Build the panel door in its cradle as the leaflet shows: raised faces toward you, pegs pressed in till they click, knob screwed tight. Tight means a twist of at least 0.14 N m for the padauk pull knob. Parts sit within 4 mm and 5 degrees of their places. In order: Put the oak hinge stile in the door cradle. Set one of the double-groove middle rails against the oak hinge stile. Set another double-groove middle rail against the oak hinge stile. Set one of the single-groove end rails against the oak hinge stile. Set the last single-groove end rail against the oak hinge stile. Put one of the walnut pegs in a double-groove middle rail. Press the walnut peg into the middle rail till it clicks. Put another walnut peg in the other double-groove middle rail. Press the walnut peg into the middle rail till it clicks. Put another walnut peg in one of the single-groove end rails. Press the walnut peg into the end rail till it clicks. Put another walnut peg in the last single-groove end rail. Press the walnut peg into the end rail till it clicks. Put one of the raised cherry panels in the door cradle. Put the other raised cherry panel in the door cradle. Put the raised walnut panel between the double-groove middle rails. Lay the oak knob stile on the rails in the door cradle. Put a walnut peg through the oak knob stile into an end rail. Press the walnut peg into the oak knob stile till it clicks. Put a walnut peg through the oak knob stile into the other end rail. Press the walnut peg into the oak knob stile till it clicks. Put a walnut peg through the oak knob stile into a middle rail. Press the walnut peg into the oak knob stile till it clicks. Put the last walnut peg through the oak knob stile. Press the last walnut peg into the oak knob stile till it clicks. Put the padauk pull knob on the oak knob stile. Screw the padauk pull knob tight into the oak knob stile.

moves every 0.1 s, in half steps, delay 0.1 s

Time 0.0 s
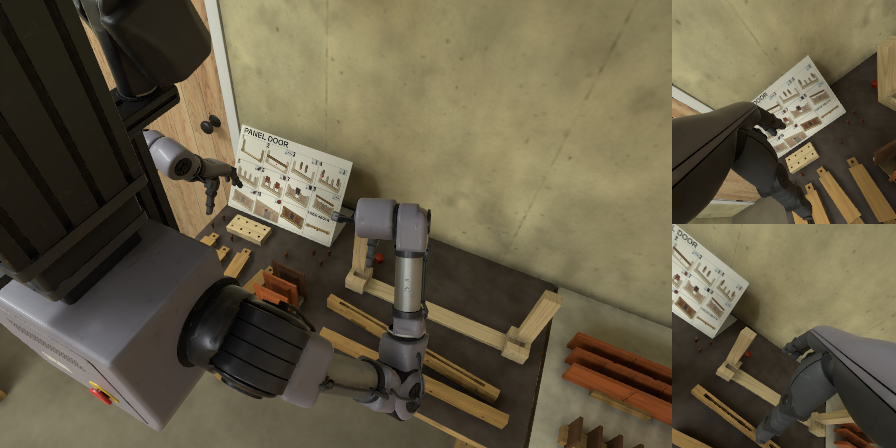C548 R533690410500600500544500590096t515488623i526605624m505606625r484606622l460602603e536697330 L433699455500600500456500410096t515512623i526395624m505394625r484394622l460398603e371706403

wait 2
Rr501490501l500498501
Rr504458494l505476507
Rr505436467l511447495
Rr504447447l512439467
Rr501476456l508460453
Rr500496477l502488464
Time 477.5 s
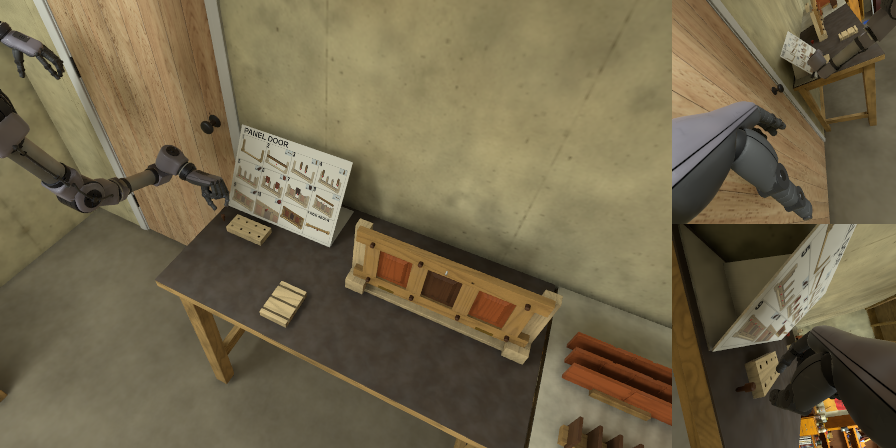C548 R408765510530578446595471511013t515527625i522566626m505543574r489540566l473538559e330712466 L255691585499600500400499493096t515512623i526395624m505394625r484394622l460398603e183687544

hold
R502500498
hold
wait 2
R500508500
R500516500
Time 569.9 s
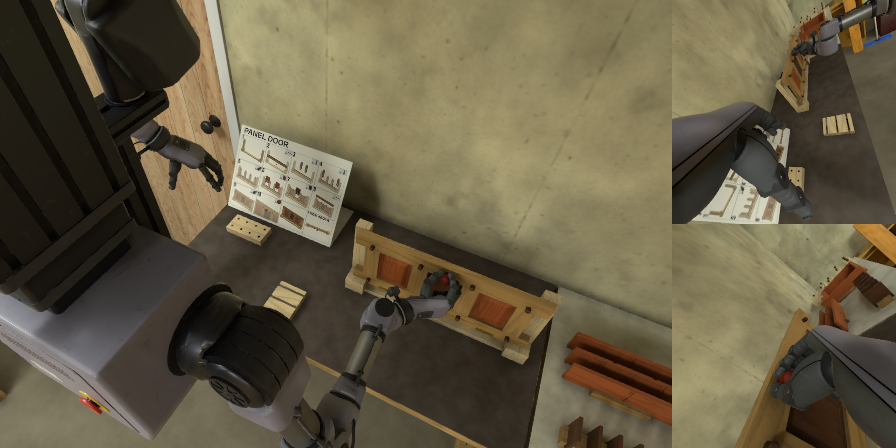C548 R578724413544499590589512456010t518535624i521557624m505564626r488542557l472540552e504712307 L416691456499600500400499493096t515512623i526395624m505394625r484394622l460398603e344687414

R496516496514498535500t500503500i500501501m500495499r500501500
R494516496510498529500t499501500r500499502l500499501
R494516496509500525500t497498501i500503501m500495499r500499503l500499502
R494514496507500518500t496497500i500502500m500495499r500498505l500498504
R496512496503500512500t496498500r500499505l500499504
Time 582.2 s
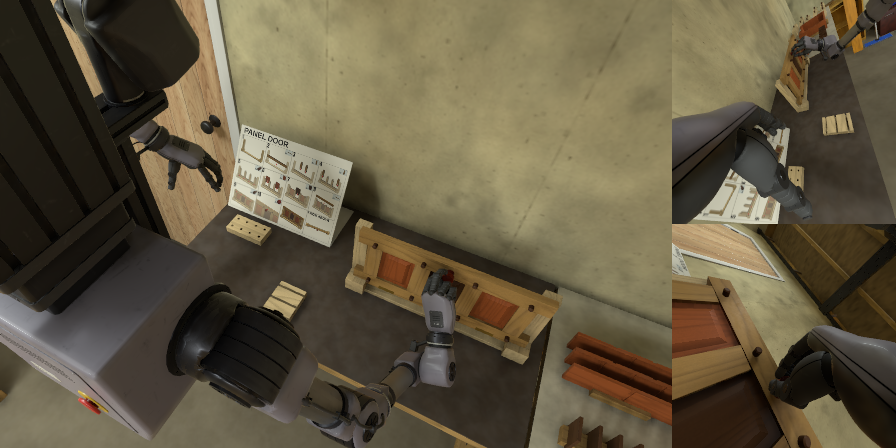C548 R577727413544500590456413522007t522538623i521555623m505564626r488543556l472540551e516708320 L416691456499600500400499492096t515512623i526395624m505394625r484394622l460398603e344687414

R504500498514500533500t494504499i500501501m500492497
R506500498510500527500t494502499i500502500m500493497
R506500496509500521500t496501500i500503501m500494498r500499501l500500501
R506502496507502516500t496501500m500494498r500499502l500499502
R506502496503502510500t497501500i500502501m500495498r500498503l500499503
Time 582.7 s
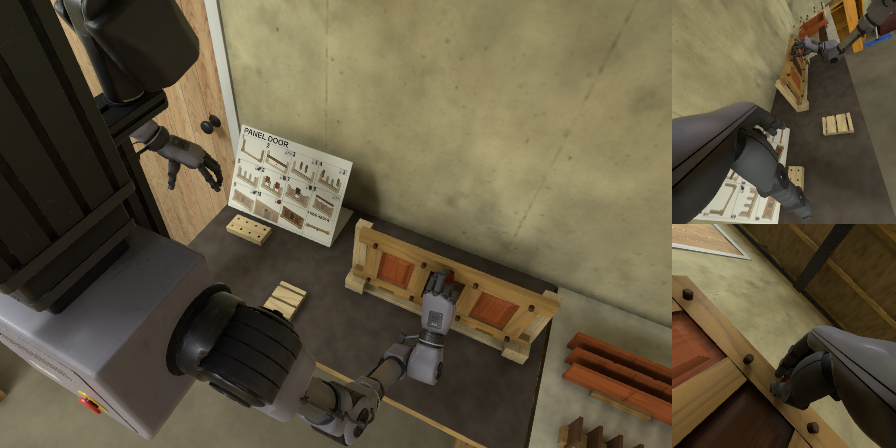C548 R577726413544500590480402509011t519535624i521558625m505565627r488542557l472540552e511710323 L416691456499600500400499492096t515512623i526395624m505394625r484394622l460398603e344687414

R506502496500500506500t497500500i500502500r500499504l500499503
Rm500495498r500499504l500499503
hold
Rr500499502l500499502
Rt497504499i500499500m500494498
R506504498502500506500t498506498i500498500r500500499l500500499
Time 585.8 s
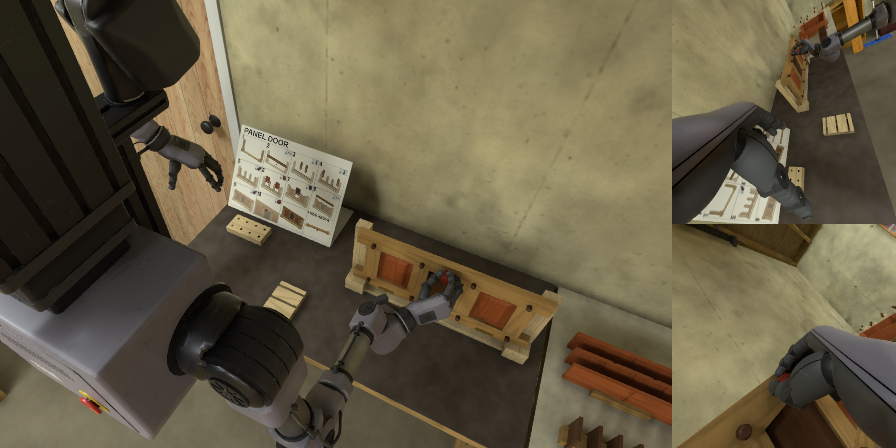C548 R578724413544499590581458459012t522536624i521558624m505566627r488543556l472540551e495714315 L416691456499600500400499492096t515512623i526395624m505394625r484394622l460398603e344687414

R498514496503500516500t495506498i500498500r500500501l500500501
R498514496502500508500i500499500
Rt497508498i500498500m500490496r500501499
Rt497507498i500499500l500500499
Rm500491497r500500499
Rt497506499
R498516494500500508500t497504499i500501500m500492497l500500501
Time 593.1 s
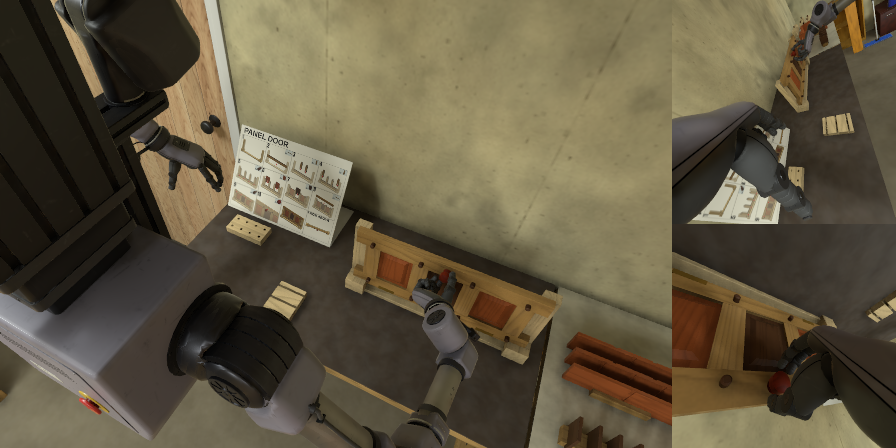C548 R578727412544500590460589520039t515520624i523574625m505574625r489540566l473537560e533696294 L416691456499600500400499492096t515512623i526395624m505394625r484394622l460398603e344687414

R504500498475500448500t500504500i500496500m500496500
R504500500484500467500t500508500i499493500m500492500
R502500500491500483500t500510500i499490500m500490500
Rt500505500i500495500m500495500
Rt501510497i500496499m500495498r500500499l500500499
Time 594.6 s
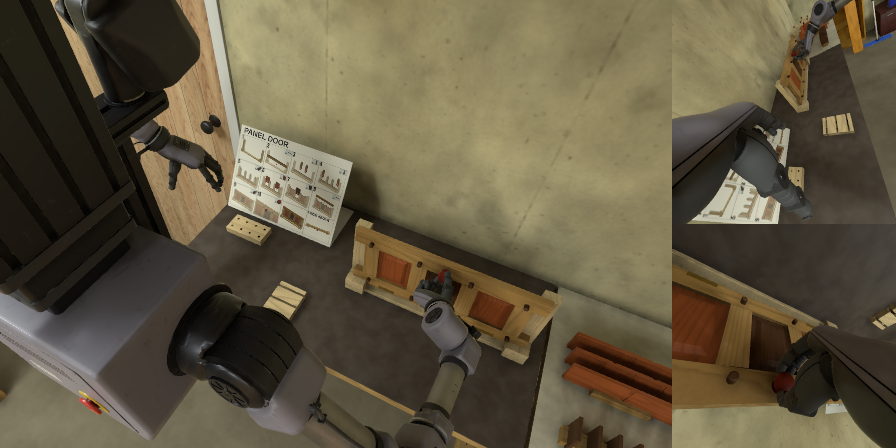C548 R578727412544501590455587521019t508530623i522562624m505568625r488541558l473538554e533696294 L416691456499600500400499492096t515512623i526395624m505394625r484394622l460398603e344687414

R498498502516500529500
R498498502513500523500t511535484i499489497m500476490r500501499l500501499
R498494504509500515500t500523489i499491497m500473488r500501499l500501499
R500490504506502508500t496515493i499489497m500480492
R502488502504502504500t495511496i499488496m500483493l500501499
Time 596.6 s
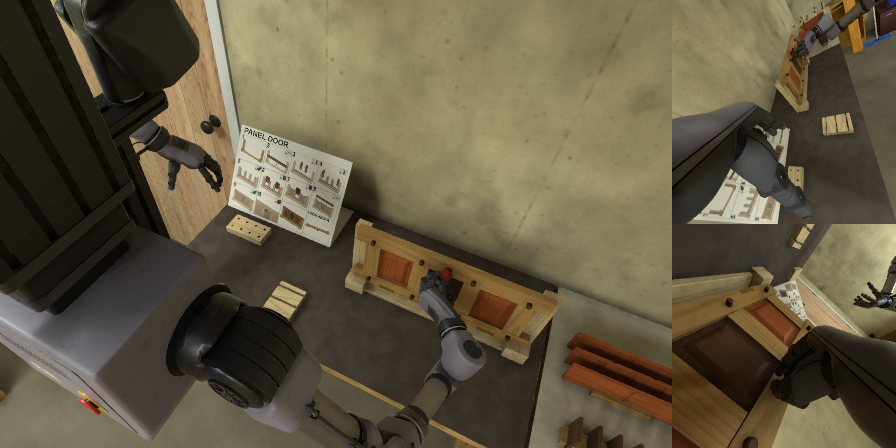C548 R577727412544500590411512544009t520538623i522560625m505564626r489541563l473538557e526703303 L416691455499600500400499492096t515512623i526395624m505394625r484394622l460398603e344687414

Rt495498500m500495498l500500499
Ri500501500
Rt495497500l500499500
Rt495499500i500501500m500494498l500500501
R504494502506500508500t496503499i500497499m500492497r500500499l500500499
R504494502511500523500t496507499i500495499m500490497r500500497l500500498
R502496502518500537500t496509497i500495498m500489496l500500498
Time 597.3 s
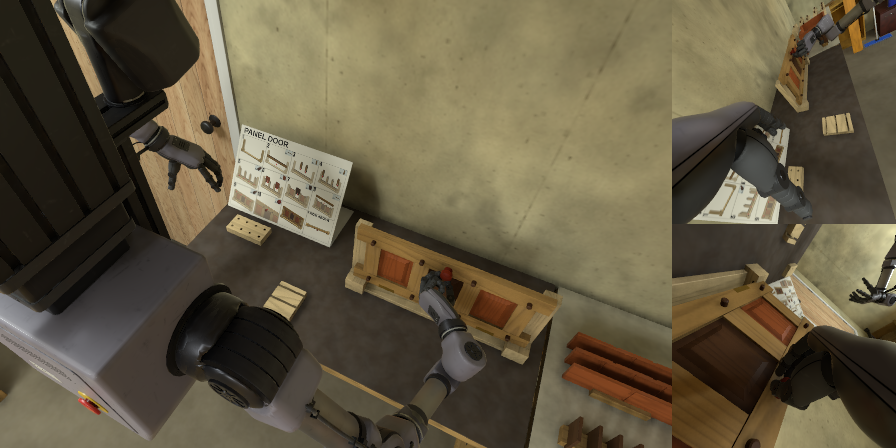C548 R578727412544500590410505544009t520538623i522559624m505564626r489541562l473538556e526703303 L416691455499600500400499492096t515512623i526395624m505394625r484394622l460398603e344687414

R502494504523500545500t497508497i500497499m500490496r500500497l500500498
R504494504523500547500t497505498i500501500m500490496r500501497l500501498
R504494504521500545500t497503499m500491497l500501498
R504496504520500539500i500503501m500492497l500501498
R502496504516502531500t497506498r500501499
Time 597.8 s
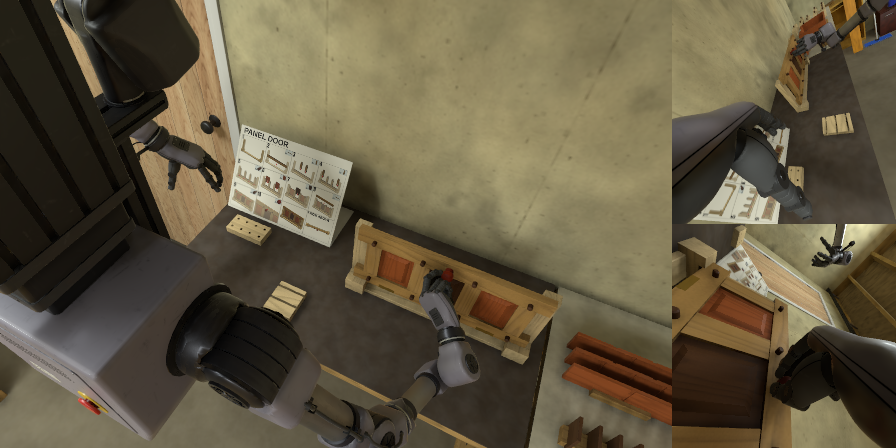C548 R577727412544501590417461541012t518534624i521557624m505565627r488542557l473539553e522705311 L416691455499600500400499492096t515512623i526395624m505394625r484394622l460398603e344687414

R504494502513502525500t498508498i500500501l500501499
R504496502511500521500t498510497i500499500
R504496504507500514500t498511497m500491497l500501499
R504496504504500508500t498510497m500492497r500500499
hold
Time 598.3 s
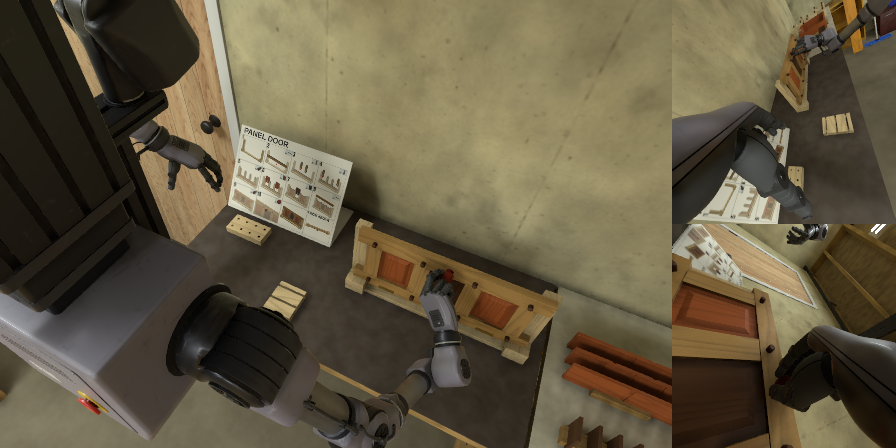C548 R577727412544500590427442536015t519532624i521558624m505566627r488543557l472540551e520707315 L416691455499600500400499492096t515512623i526395624m505394625r484394622l460398603e344687414

Rt498511497
Rt498512497m500491497
Rt498513497
hold
R504496502505500510500t498512497
R504496502511500523500t498510497i500501500m500492497
R504496504518500535500t498507498m500492498
R504496502523500545500t498506498i500502501m500493498r500500502l500499501
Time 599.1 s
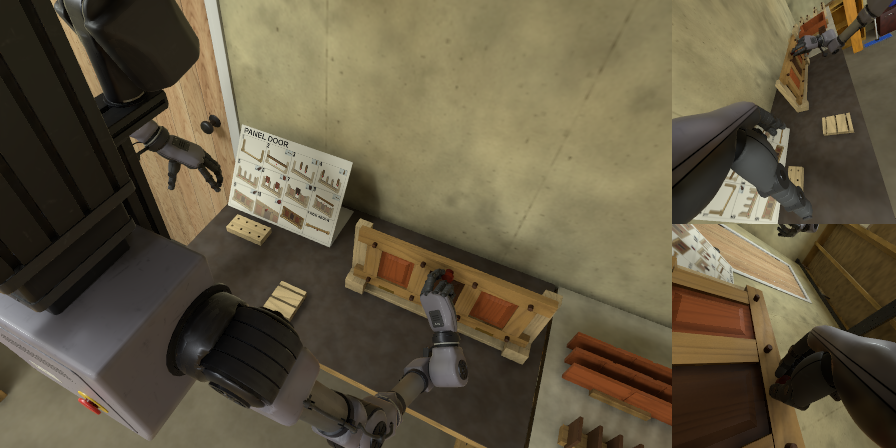C548 R577727412544500590433434534014t518533625i521557624m505566627r488542556l472540551e519707316 L416691456499600500400499492096t515512623i526395624m505394625r484394622l460398603e344687414

R502496502523500549500t498506498r500499503l500499502
R502498502521500545500m500493498r500499503l500499503
R502500502518500537500r500499502
R502500502514500531500t500508498r500500502
R502500500510500527500
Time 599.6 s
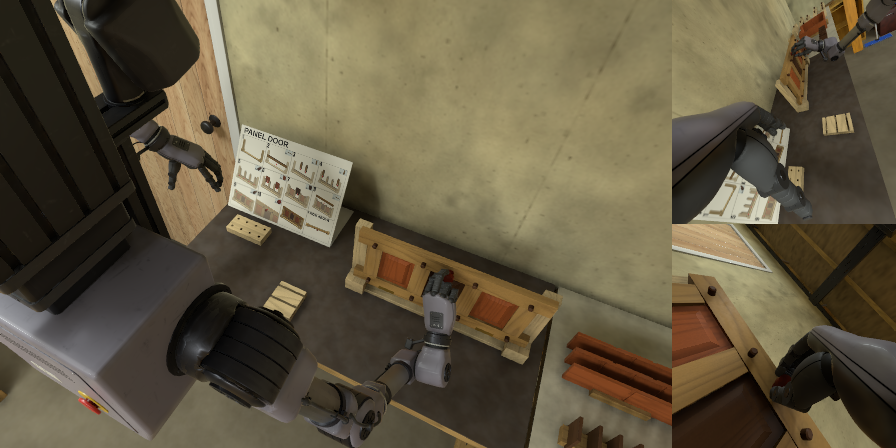C548 R577727412544500590465408517018t516530625i522560625m505566628r488541559l473539554e514709322 L416691456499600500400499492096t515512623i526395624m505394625r484394622l460398603e344687414

R502500500509500523500t502510498i500499499
R502502500507500514500
R502502500504500508500r500500499
Rt503512497i500498500m500492497l500500499
Rt503514497i500497500m500491497r500500497l500500498
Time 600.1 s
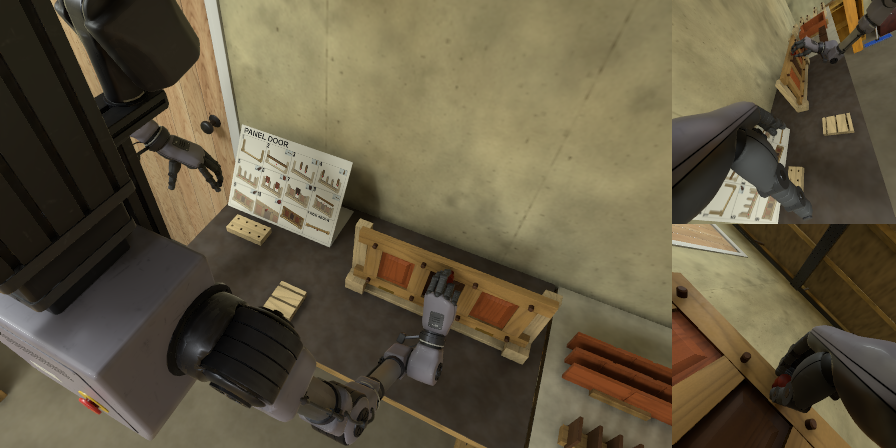C548 R577726412544500590480402509019t516529625i522560625m505567628r488542560l473539554e511710323 L416691456499600500400499492096t515512623i526395624m505394625r484394622l460398603e344687414

Rt503515496r500501497l500501498
Rt502513497l500501498
R500504500500500502500t499508498i500499500m500493498
R500504500503500512500t498506498i500500499r500500501l500500501
R500504500509500525500t497505499r500499502l500499502
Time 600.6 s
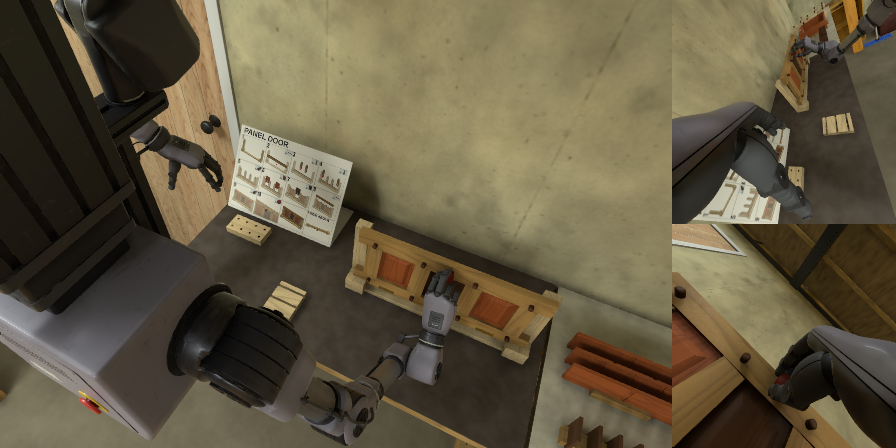C548 R577726412545499590482402508017t519531625i522559625m505566628r488543557l472540551e510710323 L416691456499600500400499492096t515512623i526395624m505394625r484394622l460398603e344687414

R500504500516500537500i500501500r500499504l500499503
R500504498521498545500t499507498i500499500r500499503l500499503
R500504498521498547500t501509498m500492497l500499501
R500504498519500545500t501508498i500499500m500492497
R502504498516502539500
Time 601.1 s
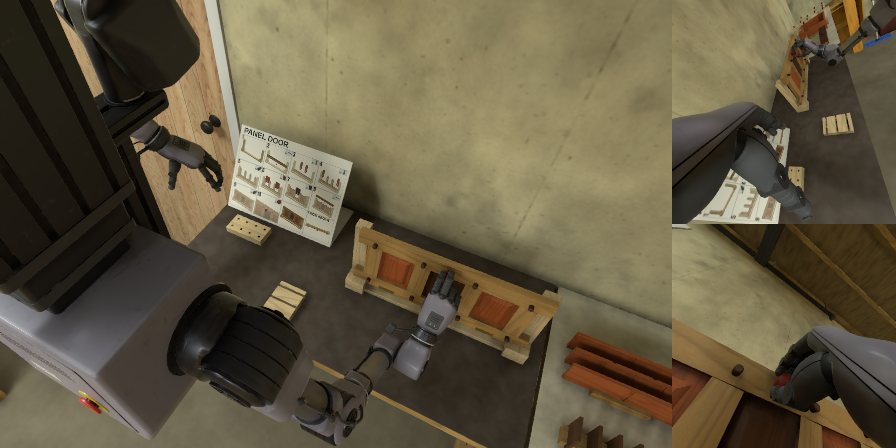C548 R577726412544499590515401492018t516531625i522560625m505567628r488541561l473539555e505712323 L416691456499600500400499492096t515512623i526395624m505394625r484394622l460398603e344687414

R502506498512500533500t500506498
R502508498510500527500t499504499l500500501
R500508498507500520500
R500508498503500516500t500507498
R500508496501500510500t501508498i500498499m500490497l500500499
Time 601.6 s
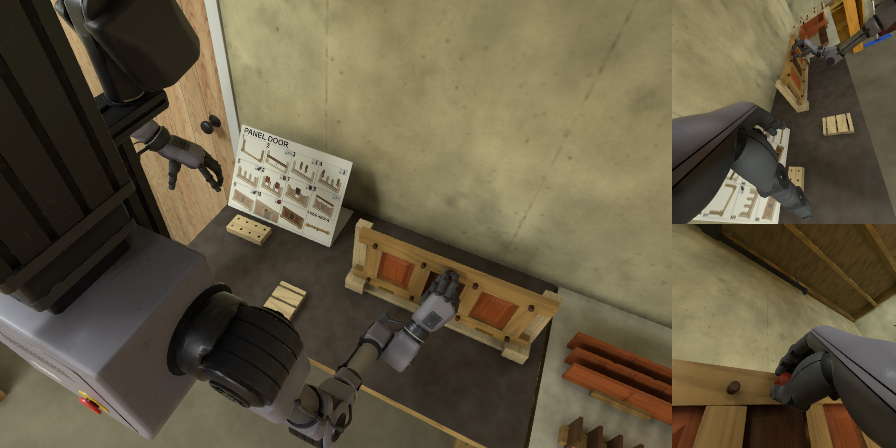C548 R577725413544499590541411479017t517532625i522560625m505568628r488541561l473538555e500713321 L416691456499600500400499492096t515512623i526395624m505394625r484394622l460398603e344687414

Rr500500499
R500508498
R500508498498500502500t502510497m500489496r500500498l500501499
Ri500497499m500488496r500501498l500501498
Rt502511497r500501498
R500508498505500514500t501511497i500496499r500501498l500501498
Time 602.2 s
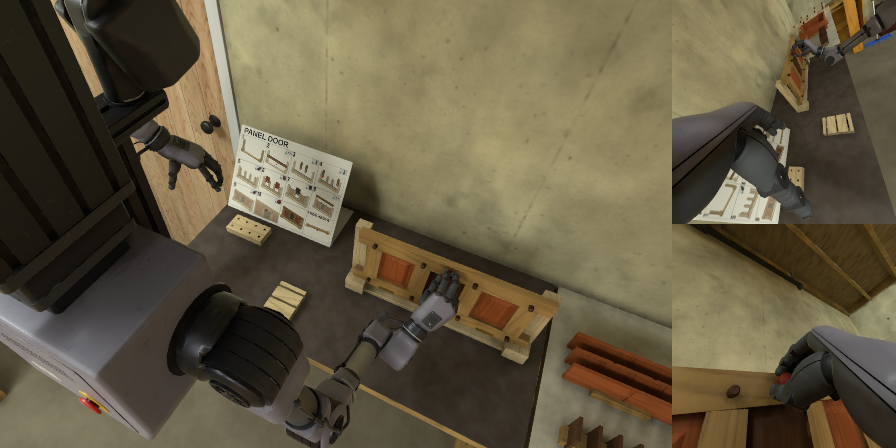C548 R577725413544499590544413478016t519533624i522560625m505568628r488542558l472539553e500713321 L416691456499600500400499492096t515512623i526395624m505394625r484394622l460398603e344687414

R500508498514500533500t501512496m500487495r500501498
R500508496519500547500l500501499
R502510494521500553500t500509498i500498500
R500514496521500551500t499507498
R500516496517498547500i500501500
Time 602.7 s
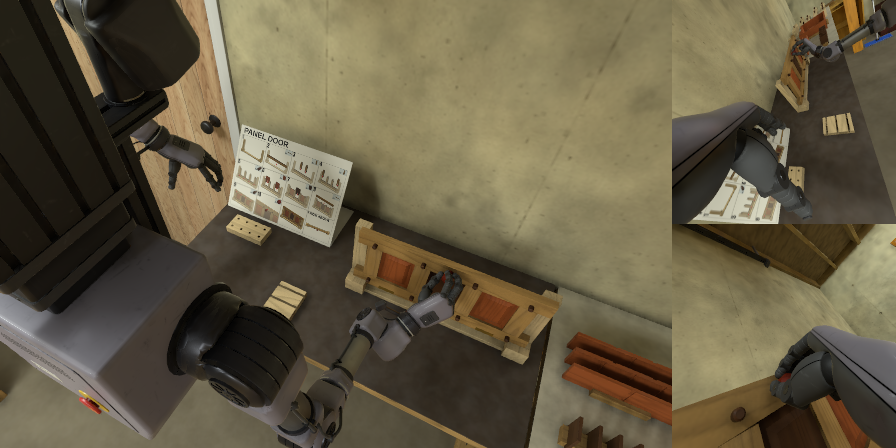C548 R578724413545498589570439464010t520537623i521555624m505568627r488543556l472540551e496714318 L416691456499600500400499492096t515512623i526395624m505394625r484394622l460398603e344687414

R498516496514498539500t498504499i500504501m500488496
R498518494510498533500t495501500m500489497
R498518494505500522500t496499500r500499501l500499501
R500514496501500514500t495500500m500493498r500499503l500499502
Ri500501500m500494498r500498504l500499503
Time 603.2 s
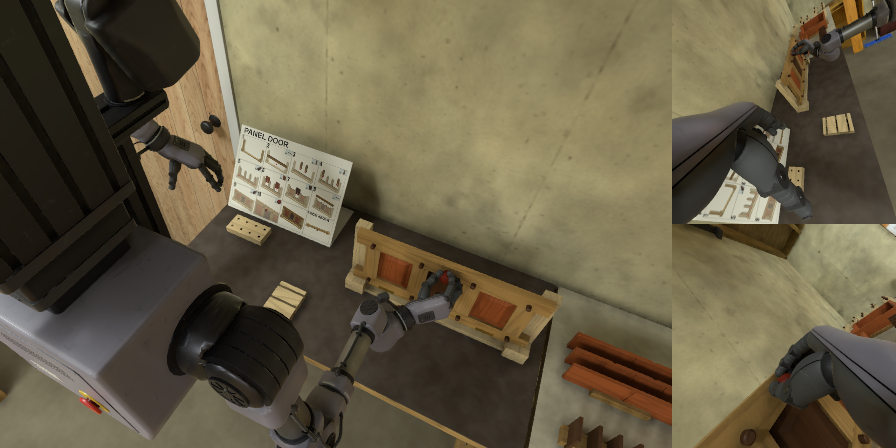C548 R578724413544499590584465458013t520535624i522559625m505566628r488543557l472540552e496714313 L416691456499600500400499492096t515512623i526395624m505394625r484394622l460398603e344687414

Rt495501500r500499504l500499503
R498516494498500502500t495501500i500501500r500499503l500499503
Rt495500500r500499503
Rl500499502
R498514496r500500502
R498514496501500510500l500500502
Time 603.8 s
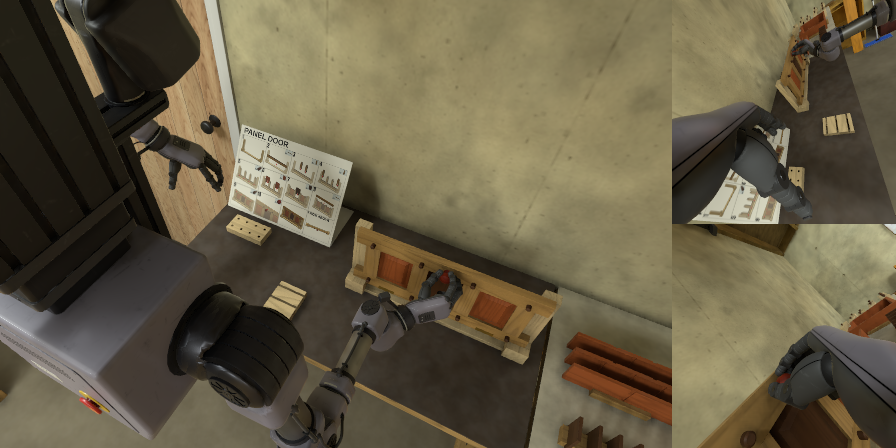C548 R578724413544499590585467458015t520534625i522561625m505566628r489540563l473538556e496714313 L416691456499600500400499492096t515512623i526395624m505394625r484394622l460398603e344687414

R498514496509500525500i500499500r500500501l500500501
R498514496514500537500t495502499
R498512496517500545500t495503499i500498500
R498512496519498547500i500499500r500500499l500500499
R496512496519498545500t497505499i500497499
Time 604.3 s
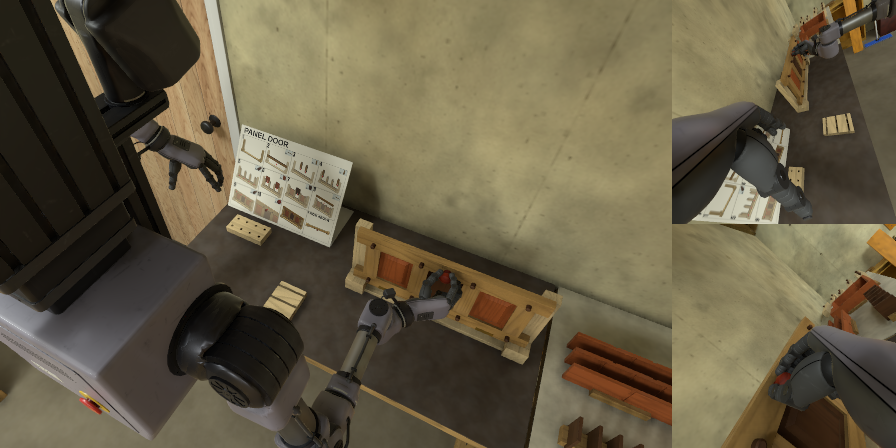C548 R578724412545499589589494455017t519532625i522561625m505567628r489540564l473538558e500713309 L416691456499600500400499493096t515512623i526395624m505394625r484394622l460398603e344687414

R496512496516500539500i500498499r500500498
R496514498512500535500t500506498l500500499
R496514498508498529500
R494514496507498522500t502507498
R496510498505500514500t503511497i499493498r500501499l500501499
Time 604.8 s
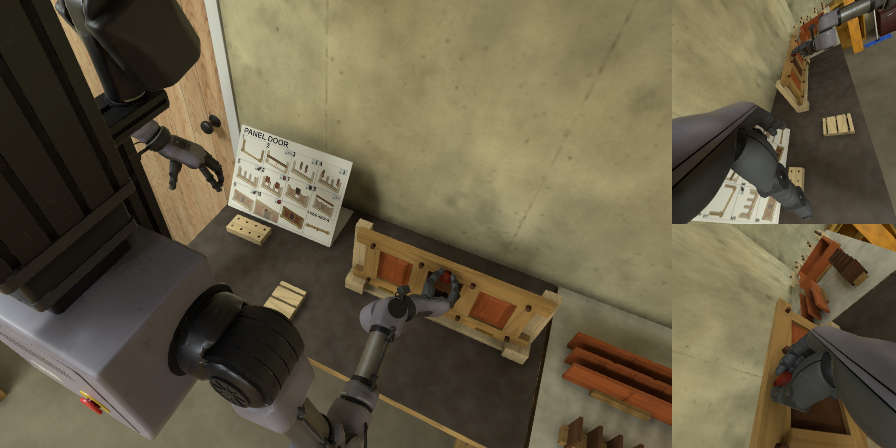C548 R578725412544500590585530458020t516531625i522562625m505569628r489540562l473538556e507711305 L416691456499600500400499493096t515512623i526395624m505394625r484394622l460398603e344687414

R496510498503500510500t504516495i499491497m500490496r500501498l500501498
Rt504519495i499490497m500488496r500500497
Rt502518495i499489497r500501497l500501498
Rt500517495i499490497m500488496l500501498
Rt500514495i499492497r500501498l500501498
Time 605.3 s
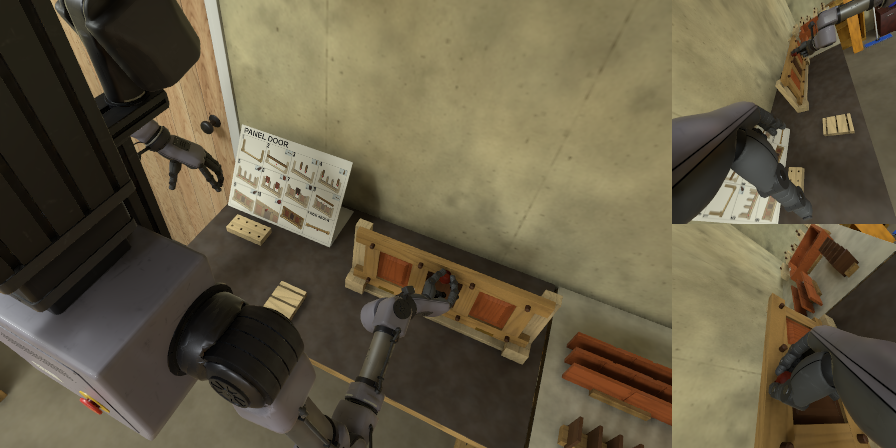C548 R578724412544499590583538460015t520534624i522561625m505568628r488542558l472540553e509710304 L416691456499600500400499492096t515512623i526395624m505394625r484394622l460398603e344687414

R498502500500500500500t499510497i499494498m500490497r500501498l500501498
Rm500491497r500501498
Rl500500499
Rt500510497l500500499
hold
R500500500500500500500
hold
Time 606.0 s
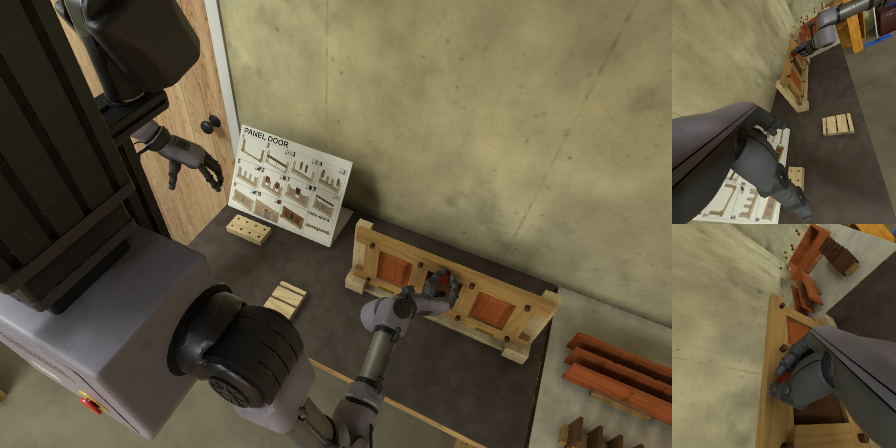C548 R578724413544499590583538460015t520534624i522560625m505568628r488543556l472540551e510710304 L416691456499600500400499492096t515512623i526395624m505394625r484394622l460398603e344687414

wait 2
Rt500509497m500492497
R498502500t500504499i500498499m500497499
Rt500499500i500501500m500501500
hold
Rt500499500i500501500
Rt500499500m500500499
Rt500498500i500501500m500501500
Rt499493500i501505500m500504499r500499501l500499501
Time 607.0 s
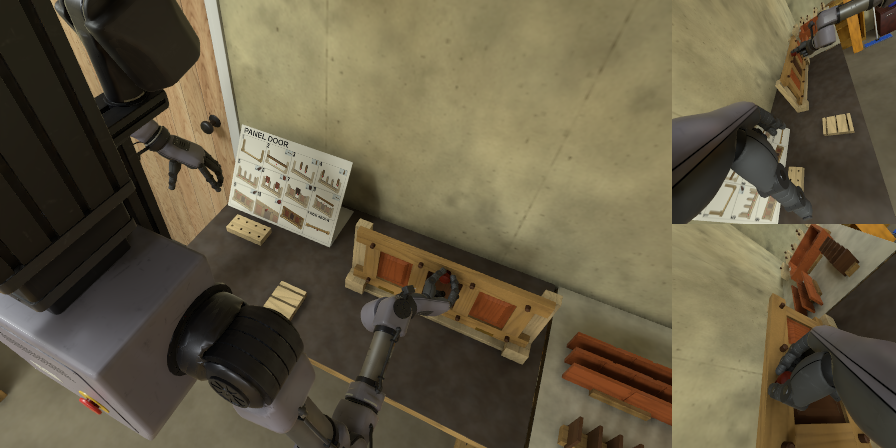C548 R578724413544499590583538460018t520533624i522562625m505570628r488543556l472540551e510710304 L416691456499600500400499492096t515512623i526395624m505394625r484394622l460398603e344687414

Rt497490500i501511500m500506498r500499505l500499504
Rt496489500i501514500m500506497r500497507l501497506
Ri501508500m500502498r500498507l501498506
Rt498496500i500502500m500499499r500499505l500499504
Rm500498500r500500503l500500503
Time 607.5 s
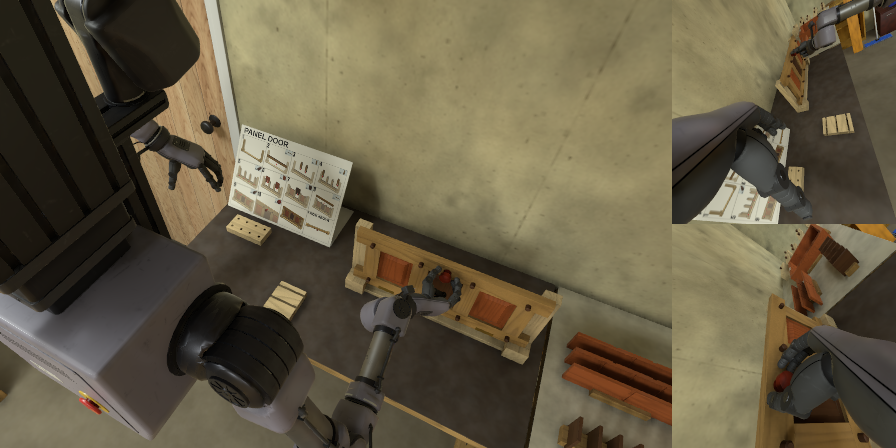C548 R578724413544499590583538460040t517521624i523576625m505576625r489540563l473538556e510710304 L416691456499600500400499492096t515512623i526395624m505394625r484394622l460398603e344687414

R498504498491500487500t499499500
R498510496482500469500t499500500i500499500r500500501
R496512496475500450500
R498506498470500436500
R498502500468500430500
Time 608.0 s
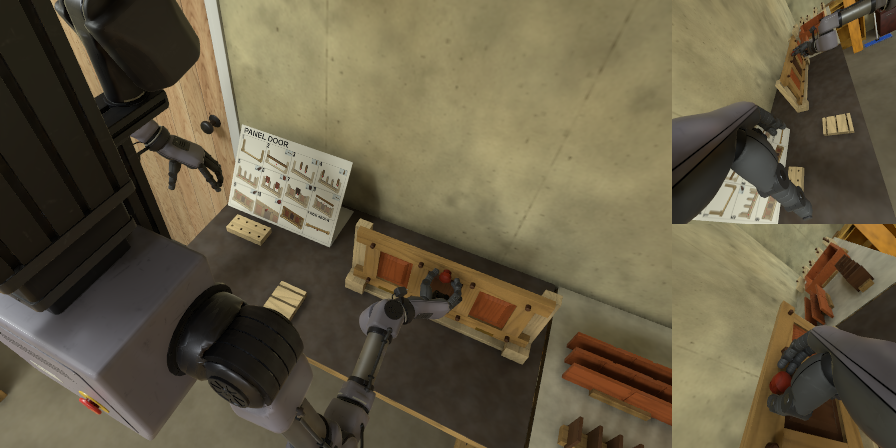C548 R578726412544501590589515457039t515520624i523574625m505574625r489540566l473538559e504712306 L416691456499600500400499492096t515512623i526395624m505394625r484394622l460398603e344687414

R498500502468502430500
R498500502468502430500
R498500502468502430500
R498500500464500424500
R498500502461500416500
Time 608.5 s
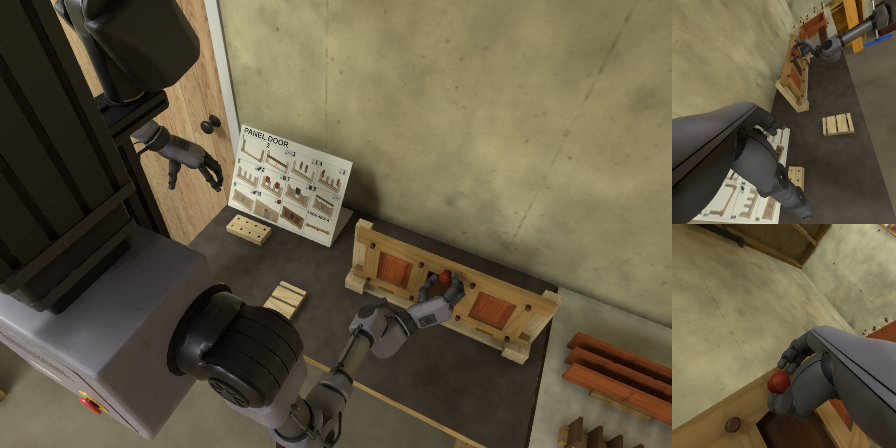C548 R578726412544501590571438466039t515520624i523574625m505574625r489540566l473538559e496714317 L416691456499600500400499492096t515512623i526395624m505394625r484394622l460398603e344687414

R498500502457500407500
R500498502456498403500
R500500500454498401500
R502500500454498401500
R502502498454498401500
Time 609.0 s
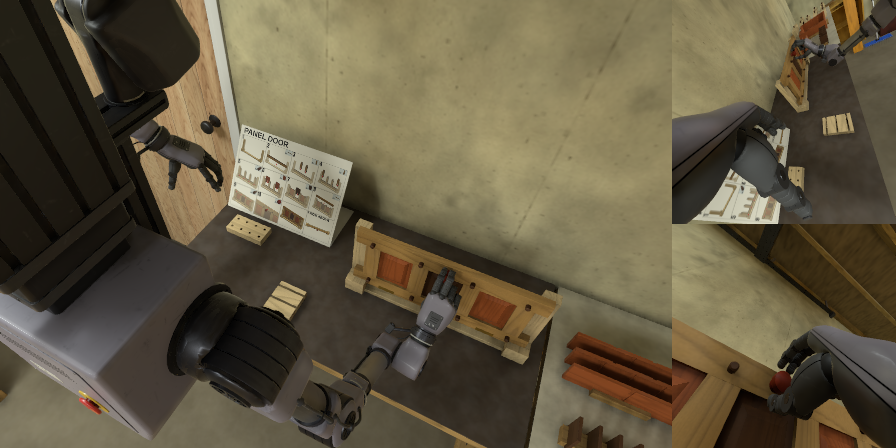C548 R577726412545501589503400500039t515520624i523574625m505574625r489540566l473538559e507711322 L416691456499600500400499492096t515512623i526395624m505394625r484394622l460398603e344687414

R504500498454498401500
R504500496452498401500
R502500496452498399500
R502500496454496401500
R504498498452498401500
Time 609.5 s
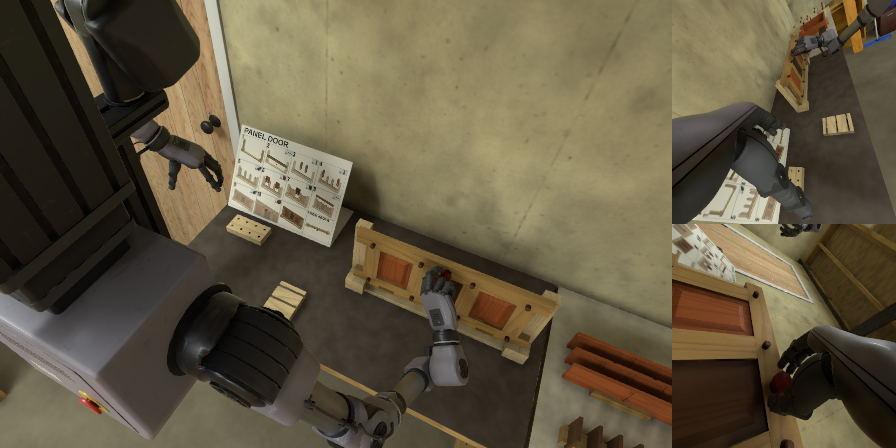C548 R577727412545500589425446538039t515520624i523574625m505574625r489540566l473538559e520707314 L416691456499600500400499492096t515512623i526395624m505394625r484394622l460398603e344687414

R504496498452498403500
R502498496452498403500
R502496498452498399500
R502496498454498403500
R500496498457498413500
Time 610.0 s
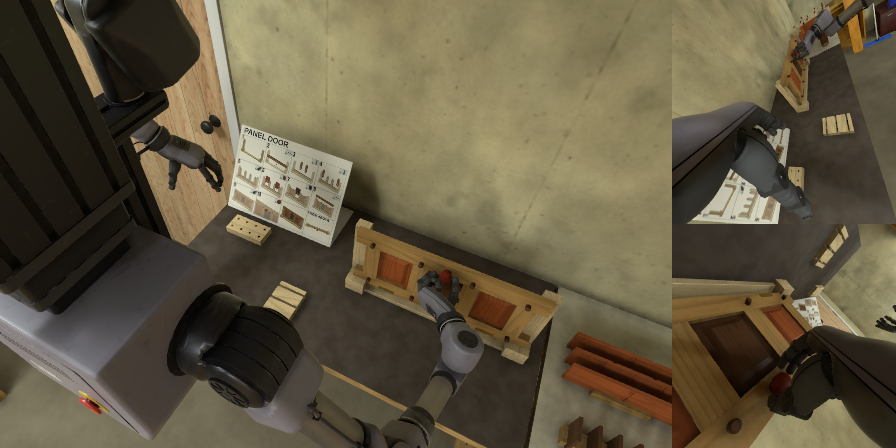C548 R578727412545500589425555537039t515520624i523574625m505574625r489540566l473538559e530699296 L416691456499600500400499492096t515512623i526395624m505394625r484394622l460398603e344687414

R500498498461498422500
R500500500464498430500
R502498500466498430500
R502498500470498436500t500503500i500498500m500498500
R502498498477500457500t500506500i499495500m500494500
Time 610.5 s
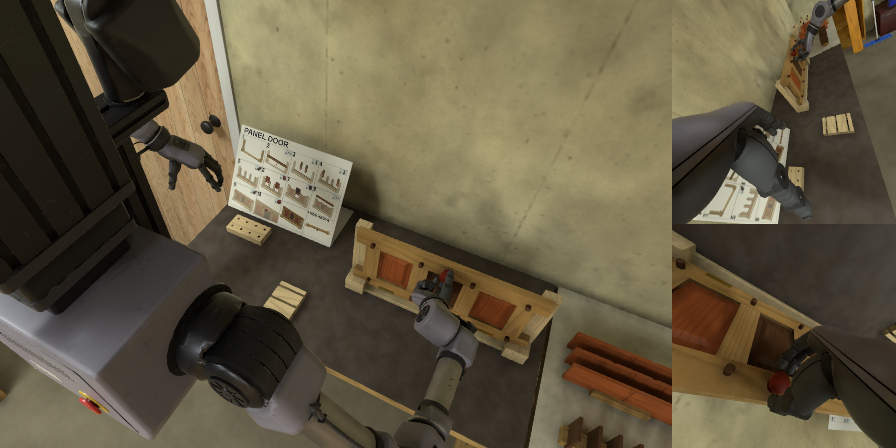C548 R578726412544499590483598509039t515520624i523574625m505574625r489540566l473538559e534695293 L416691456499600500400499492096t515512623i526395624m505394625r484394622l460398603e344687414

R502498500485502475500t500509500i499492500m500491500
R502500500t500510500i499490500m500489500
R500502500498500498500t500505499i500498500m500498500
Rt502517495i500493498m500493497r500500498l500500498
Rt503530487i499487495m500487493r500500497
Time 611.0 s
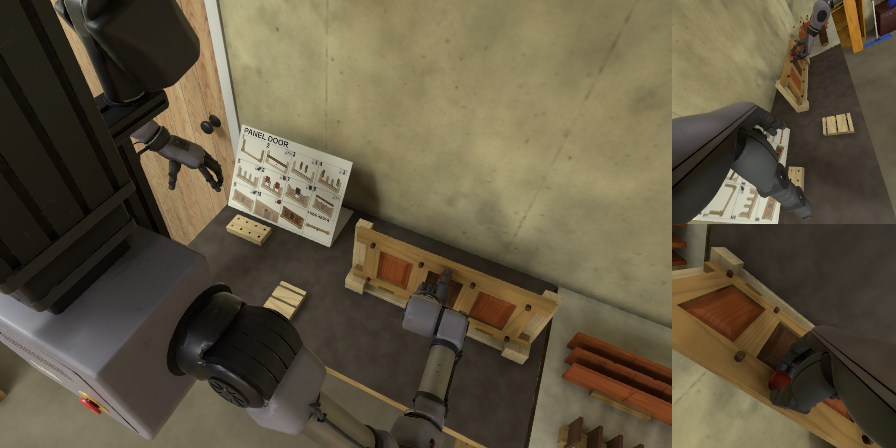C548 R578726412544500590500600500024t515527625i522567626m505567626r489540566l473538559e534696294 L416691456499600500400499492096t515512623i526395624m505394625r484394622l460398603e344687414

R500500500502500504500t504535484i499484494m500484492l500500497
R500502500507500516500i499484494r500500497
R498504500514500531500t504535485i499482494m500482493r500500497l500500498
R498504500521500545500l500500498
R498504500525500554500t508535485r500500497l500500498
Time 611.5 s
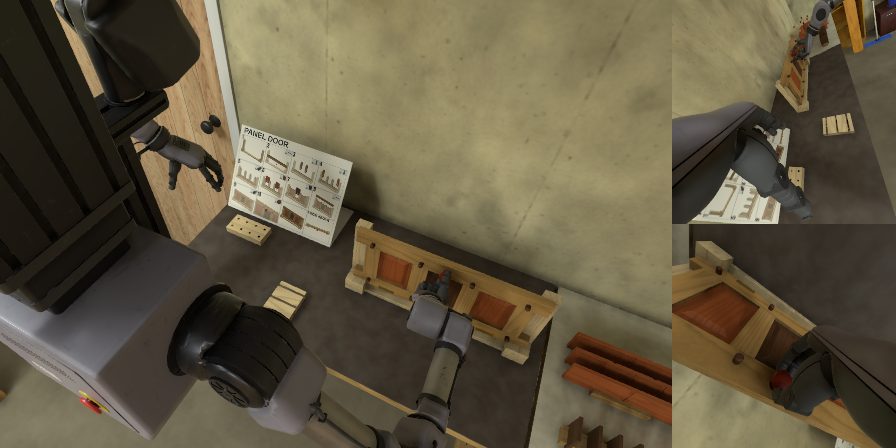C548 R578726412544500590483598508021t511530624i522564624m505566625r489540561l473538556e534695294 L416691456499600500400499493096t515512623i526395624m505394625r484394622l460398603e344687414

R498502500525500552500
R498502500523500545500t515536484i499486495m500481491r500501497l500501498
R498500500520500539500
R498500502518500533500t521535485i499489496r500501498l500501498
R498500502514500527500
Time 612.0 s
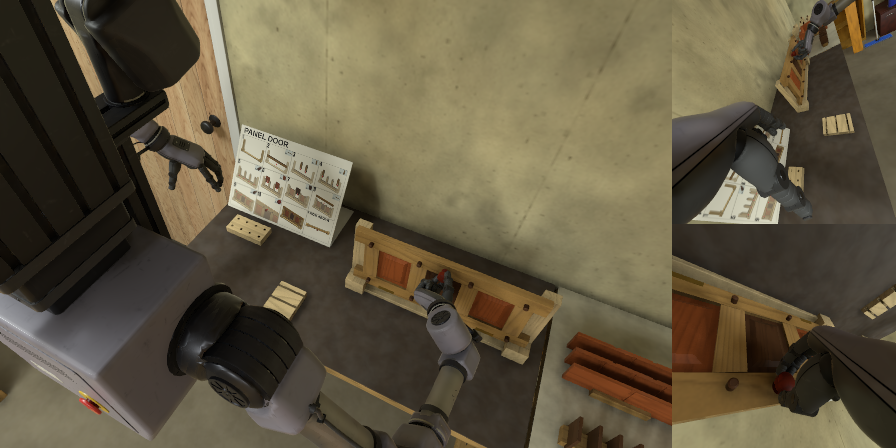C548 R578727412544501590446580526019t509530623i522561624m505568625r488541557l473538553e532697295 L416691456499600500400499492096t515512623i526395624m505394625r484394622l460398603e344687414

R498498502513500521500t510534485i499489497m500476490r500501499l500501498
R498494504509500515500t497521490i499490497m500480492
Rt495512495m500482493r500501499l500501499
R502488502504502502500t495507497i499488496m500486494
R502492500t495503500i499490497m500487496l500501500
